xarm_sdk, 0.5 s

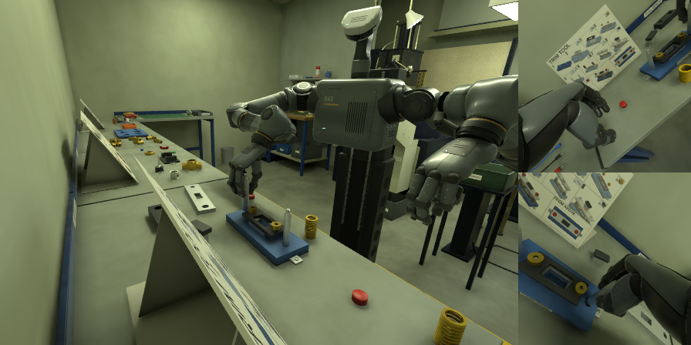R 561 -37 956, 0 1 -100, 99 -16 0, 12, tips 17 33 123, 25 61 124, 6 62 124, -14 43 56. L 491 390 1032, -1 0 -100, -96 27 1, 34, tips 17 -22 123, 26 -72 124, 6 -73 124, -13 -40 67. Base. Camera 998 480 1232, -65 -69 -31, -73 68 2
right.set_servo_cartesian([560.6, -37.4, 956.0, 179.8, -0.5, 80.9])
right.set_gripper_position(108)
right.move_thumb(17.0, 33.0, 122.8)
right.move_index(24.8, 61.1, 124.5)
right.move_middle(5.6, 62.3, 124.3)
right.move_ring(-13.6, 43.3, 56.1)
left.set_servo_cartesian([491.0, 389.8, 1032.2, 179.5, -0.1, -105.4])
left.set_gripper_position(303)
left.move_thumb(16.9, -21.6, 123.3)
left.move_index(25.8, -71.9, 124.5)
left.move_middle(5.6, -72.7, 124.0)
left.move_ring(-13.1, -40.5, 66.6)
base.move(0.0, 0.0, 0.0)

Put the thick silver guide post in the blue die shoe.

right.set_servo_cartesian([561.2, -36.3, 950.6, 179.8, -0.5, 81.0])
right.set_gripper_position(0)
right.move_thumb(18.8, 48.1, 117.8)
right.move_index(23.8, 53.3, 122.1)
right.move_middle(5.6, 54.6, 121.0)
right.move_ring(-13.4, 43.4, 56.2)
left.set_servo_cartesian([490.7, 389.9, 1032.3, 179.5, -0.1, -105.4])
left.set_gripper_position(301)
left.move_thumb(17.6, -22.0, 124.0)
left.move_index(26.1, -71.7, 124.2)
left.move_middle(5.6, -72.6, 124.0)
left.move_ring(-13.4, -40.9, 66.2)
